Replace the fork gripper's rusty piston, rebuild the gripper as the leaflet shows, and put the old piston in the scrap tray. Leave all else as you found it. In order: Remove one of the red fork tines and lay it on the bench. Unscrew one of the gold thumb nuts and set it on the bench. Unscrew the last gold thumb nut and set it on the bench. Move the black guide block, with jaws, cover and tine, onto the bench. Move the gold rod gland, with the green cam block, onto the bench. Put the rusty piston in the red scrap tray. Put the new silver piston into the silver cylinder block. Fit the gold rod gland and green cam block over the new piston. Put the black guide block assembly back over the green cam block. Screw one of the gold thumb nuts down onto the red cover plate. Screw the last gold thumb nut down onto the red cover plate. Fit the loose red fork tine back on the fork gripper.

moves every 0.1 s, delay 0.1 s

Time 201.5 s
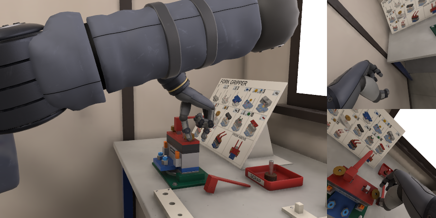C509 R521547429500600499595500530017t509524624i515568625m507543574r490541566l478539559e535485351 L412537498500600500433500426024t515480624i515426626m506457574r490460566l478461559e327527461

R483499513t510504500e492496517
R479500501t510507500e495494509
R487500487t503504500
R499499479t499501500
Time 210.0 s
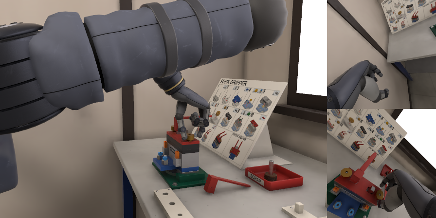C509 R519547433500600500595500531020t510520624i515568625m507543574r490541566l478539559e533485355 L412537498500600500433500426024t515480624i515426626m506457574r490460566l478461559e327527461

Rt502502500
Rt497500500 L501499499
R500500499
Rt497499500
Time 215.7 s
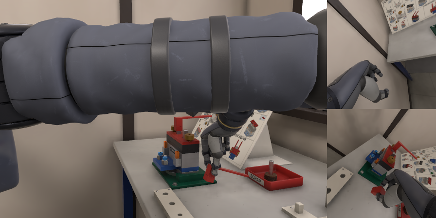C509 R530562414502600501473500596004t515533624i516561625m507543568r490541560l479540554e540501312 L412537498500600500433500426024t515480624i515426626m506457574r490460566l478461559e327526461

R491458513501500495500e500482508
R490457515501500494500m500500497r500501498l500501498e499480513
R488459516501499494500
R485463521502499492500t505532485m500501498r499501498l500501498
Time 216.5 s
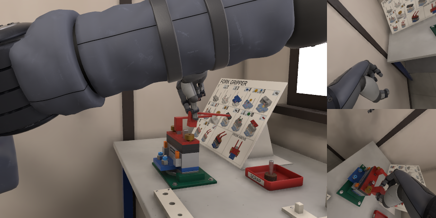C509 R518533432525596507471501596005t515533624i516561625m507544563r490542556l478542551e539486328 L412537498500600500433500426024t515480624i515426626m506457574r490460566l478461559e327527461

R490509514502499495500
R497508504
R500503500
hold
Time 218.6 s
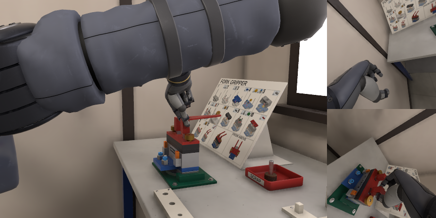C509 R514539437537592511474499596005t515533624i516561625m507544563r490542556l478542551e538484337 L412537498500600500433500426024t515480624i515426626m506457574r490460566l478461559e327527461

R500504499
R500504499
hold
hold
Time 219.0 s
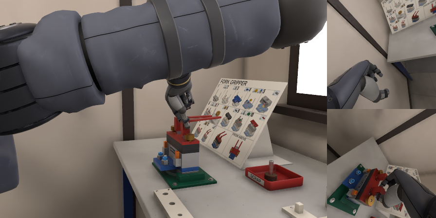C509 R515541437538592511473499596005t515533624i516561625m507544563r490542556l478542551e538485337 L412537498500600500433500426024t515480624i515426626m506457574r490460566l478461559e327527461

hold
R500499500
R499497500
R499497500
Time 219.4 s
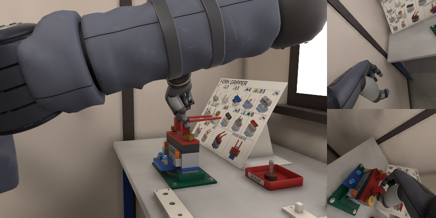C509 R515541437537592511474499596005t515533624i516562625m507544563r490542556l478542551e538485337 L412537498500600500433500426024t515480624i515426626m506457574r490460566l478461559e327527461

hold
hold
R499498500t504525490i504475489r500501500
R499499500t501509497i501491497r500501500
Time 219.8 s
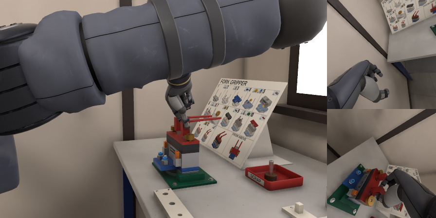C509 R515541437537592511474499596005t516533624i516561625m507544563r490542556l478542551e538485337 L412537498500600500433500426024t515480624i515426626m506457574r490460566l478461559e327527461

R499500499t500499500i500501500r500499500
Rt500498500i499502500r500499500
Rt500497500i500503500
Rt500496500i500503500
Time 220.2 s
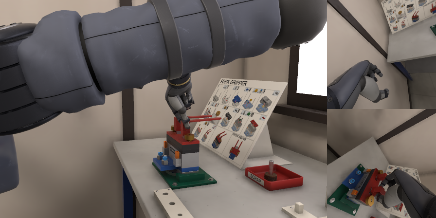C509 R515541437537592511473499596008t515531624i516564625m507544563r490542556l478542551e538485337 L412537498500600500433500426024t515480624i515426626m506457574r490460566l478461559e327527461

R500500500t500489500i500510500m500499505r500499502l500498504
R500499500t500491500i499508500m500499507r500499506l500499503
R499496500m500499507r500499505l501498506
R497492499m499500506
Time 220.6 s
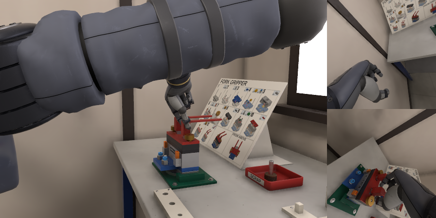C509 R514540437537592511473499596020t515522624i516572625m507543567r490541558l478540553e538485337 L412537498500600500433500426024t515480624i515426626m506457574r490460566l478461559e327527461

R495487498r500501504l500500503
R495483496t500498500i500501500m500500503l500500502e498489496
R502482489500502502500l500500502
R512483481500504505500t500497500i500503500r500500502
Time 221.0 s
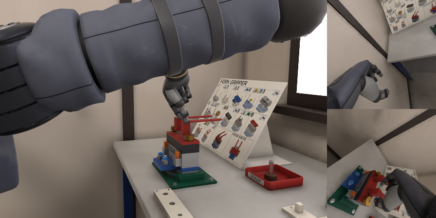C509 R513535436537592511473499596023t515520624i515574625m506543573r490541564l478540557e537482337 L412537498500600500433500426024t515480624i515426626m506457574r490460566l478461559e327527461

R522485474499504507500
R529486469499505509500t500496500i500504500r500499501l501500501
R530487468499505509500r500499501
R527488471499505508500t500497500i500502500
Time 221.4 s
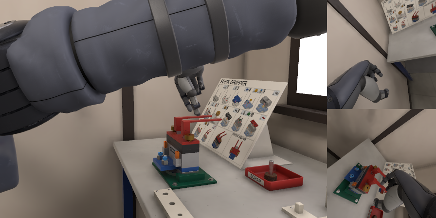C509 R521528426529595508480497598028t515517624i515577625m507543574r490541565l478540559e539484323 L412537498500600500433500426024t515480624i515426626m506457574r490460566l478461559e327527461

R520491479500504506500e497503476
R513495487500503504500i500501500e498502485
R506497494
hold
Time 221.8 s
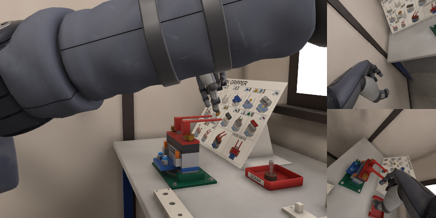C509 R530524416520598507486496599031t515515624i515579625m507543574r490540566l479540560e538487311 L412537498500600500433500426024t515480624i515426626m506457574r490460566l478461559e327527461

hold
hold
hold
hold
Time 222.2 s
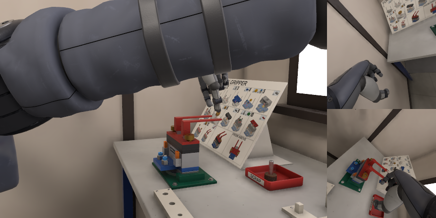C509 R530524416520598507486496599032t515515624i515579625m507543574r490540566l479540560e538487311 L412537498500600500433500426024t515480624i515426626m506457574r490460566l478461559e327527461

hold
hold
hold
hold
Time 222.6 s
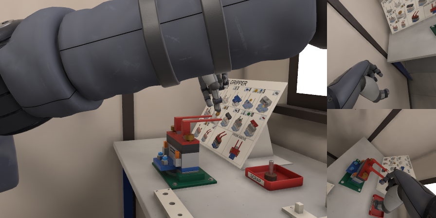C509 R530524416520598507486496599032t515515624i515579625m507543574r490540566l479540560e538487311 L412537498500600500433500426024t515480624i515426626m506457574r490460566l478461559e327527461

done
